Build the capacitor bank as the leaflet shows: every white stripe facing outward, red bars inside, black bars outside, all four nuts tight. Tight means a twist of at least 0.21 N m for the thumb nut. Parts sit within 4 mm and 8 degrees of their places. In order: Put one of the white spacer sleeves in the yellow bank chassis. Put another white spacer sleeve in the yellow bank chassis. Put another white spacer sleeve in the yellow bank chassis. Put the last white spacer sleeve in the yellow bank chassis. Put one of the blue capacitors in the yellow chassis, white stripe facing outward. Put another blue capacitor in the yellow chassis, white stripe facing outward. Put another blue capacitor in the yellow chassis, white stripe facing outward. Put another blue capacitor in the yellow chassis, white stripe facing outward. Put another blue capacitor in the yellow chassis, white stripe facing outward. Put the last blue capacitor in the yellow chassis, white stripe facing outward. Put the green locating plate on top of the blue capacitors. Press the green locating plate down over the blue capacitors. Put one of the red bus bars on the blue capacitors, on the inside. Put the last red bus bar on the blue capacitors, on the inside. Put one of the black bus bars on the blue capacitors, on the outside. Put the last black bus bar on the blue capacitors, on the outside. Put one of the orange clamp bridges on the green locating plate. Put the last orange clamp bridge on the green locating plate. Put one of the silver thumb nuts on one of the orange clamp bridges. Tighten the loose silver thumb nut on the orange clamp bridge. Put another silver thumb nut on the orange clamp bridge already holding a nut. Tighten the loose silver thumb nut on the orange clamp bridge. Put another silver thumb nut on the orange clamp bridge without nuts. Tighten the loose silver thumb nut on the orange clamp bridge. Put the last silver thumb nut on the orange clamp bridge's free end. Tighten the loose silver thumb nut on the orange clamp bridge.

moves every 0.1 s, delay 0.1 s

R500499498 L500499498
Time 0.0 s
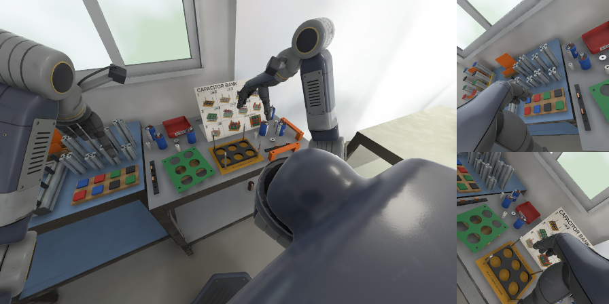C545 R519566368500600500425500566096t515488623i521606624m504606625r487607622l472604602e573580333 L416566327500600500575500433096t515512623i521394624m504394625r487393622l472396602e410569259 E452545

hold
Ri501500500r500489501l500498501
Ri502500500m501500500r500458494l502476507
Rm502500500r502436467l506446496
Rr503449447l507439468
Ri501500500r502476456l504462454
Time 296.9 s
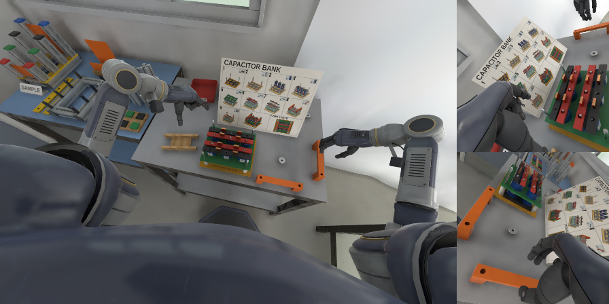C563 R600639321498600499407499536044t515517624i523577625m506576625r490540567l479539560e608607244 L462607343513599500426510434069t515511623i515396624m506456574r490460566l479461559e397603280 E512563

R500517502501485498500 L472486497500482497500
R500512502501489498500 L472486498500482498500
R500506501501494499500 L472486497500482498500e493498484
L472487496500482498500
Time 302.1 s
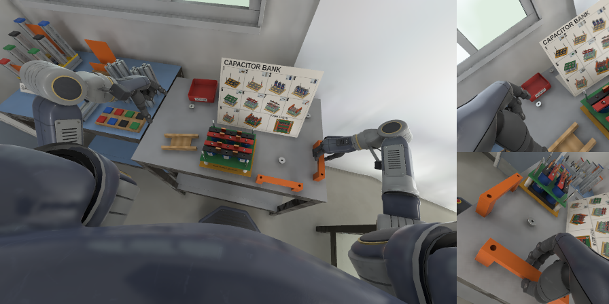C563 R600652323500600499402500522019t516529624i523563625m507563625r490540560l479540555e606608248 L439595342519598510471515405069t515511623i515396624m506456574r490460566l479461559e393604266 E512563

Ri499490497r500501497l500501498
hold
R500497499
R499489499r500501499l500501499e505496499
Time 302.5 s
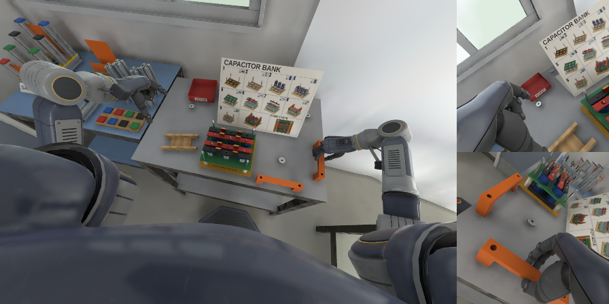C563 R600652322500600499402500522019t516529624i524563625m506563625r490541557l478541552e606607248 L439595342519598509471515405069t515511623i515396624m506456574r490460566l479461559e393604266 E512563

R495480500e506494500
R482475502
R468474504r499501499l500500499
R458476504
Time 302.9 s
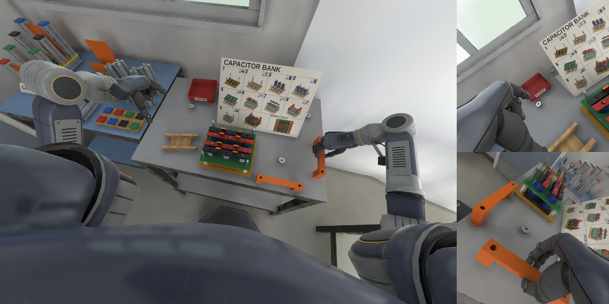C563 R593643324500600500402500522019t516529624i524563625m506563625r490542557l478542551e607607249 L439595342518598509471515405069t515511623i515396624m506456574r490460566l479461559e393604266 E512563

R454477505 L499500499
R452478506e496501511
R451478506e497499514
R451477506e496499518
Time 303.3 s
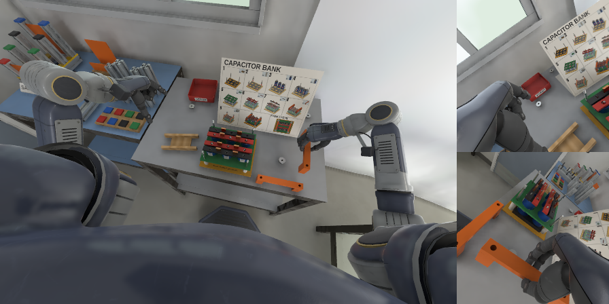C563 R570632326500600499402500522019t516529624i524563625m506563625r490542556l478541551e605608253 L439595342519598509471515405069t515511623i515396624m506456574r490460566l479461559e393604265 E512563

R451476506e496497522
R452476506e496494524
R453477506e495493526
R452480505e493493528
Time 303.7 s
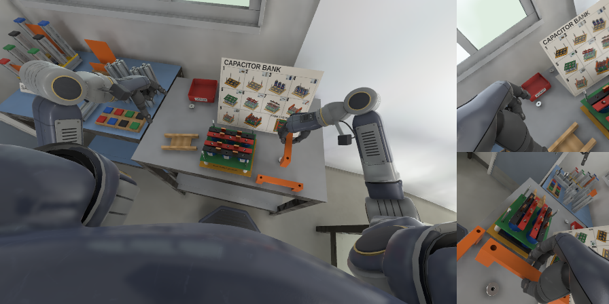C563 R551623329500600499402500522019t516529624i524563625m506563625r490542556l478541551e603605263 L439595342519598509471515405069t515511623i515396624m506456574r490460566l479461559e393604265 E512563

R451484504e490493529
R450488504e487493529
R450491505e484493529
R449495505501499501500e481494529
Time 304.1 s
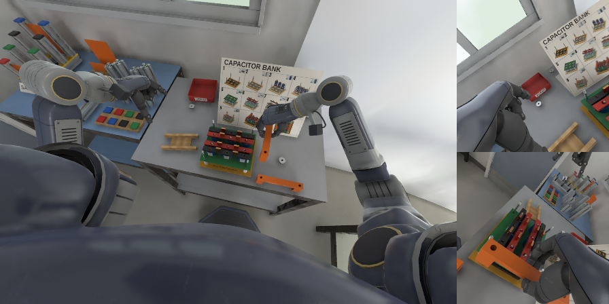C563 R529618331500600499402500522019t516529624i524563625m506563625r490542556l478541551e598602276 L439595342519598509471515405069t515511623i515396624m506456574r490460566l479461559e393604265 E512563

R449497505e479494528
R449499505e476493528
R449500505500500500500e474492527
R449501505e471491526
